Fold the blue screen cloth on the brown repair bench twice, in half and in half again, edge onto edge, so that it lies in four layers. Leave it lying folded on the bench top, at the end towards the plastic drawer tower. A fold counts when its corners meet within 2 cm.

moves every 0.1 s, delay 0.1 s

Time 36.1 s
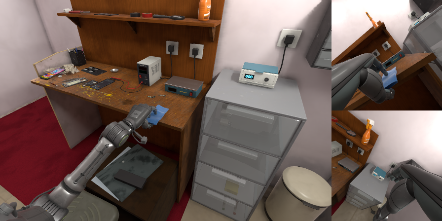C534 R573482375500600500546500589114t518487647i525624648m505625649r485625645l467623622e572493297 L485626421532572562467570436026t518475648i518414650m507448589r488452579l475454571e405642315 E527534

L499495497t500496500i500507499
L499495497t500496500i500507499
L499496497t500496500i500506500
L499496497t500496500i500504500
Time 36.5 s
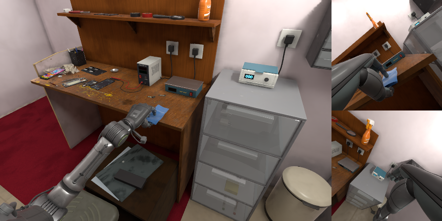C534 R573482375500600500546500589114t518487647i525624648m505625649r485625645l467623622e572493297 L484625420532572562467570436017t518470648i518422649m508448589r488452579l475454571e404641315 E527534

L499496497t500501500i500504500
L499496497i501505500
L500496497i501505500
L500496497i500505500
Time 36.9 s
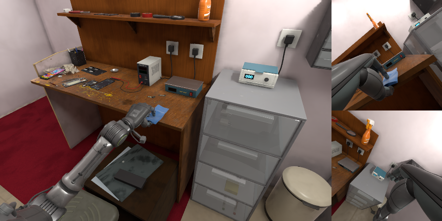C534 R573482375500600500546500589114t518487647i525624648m505625649r485625645l467623622e572493297 L484624419532572562467570436014t518469648i518427649m508448589r488452579l475454571e403641315 E527534

L500496497i500505500
L499495497i500505500
L499496496i500505500
L499496496i501505500
